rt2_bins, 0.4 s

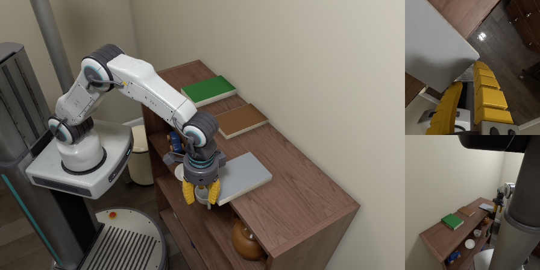R 514 -115 1065, 0 0 -100, 27 -96 0, 46. Camera 659 -627 1785, -19 71 -68, 96 26 0

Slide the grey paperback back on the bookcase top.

0 154 159 127 128 128 128 142
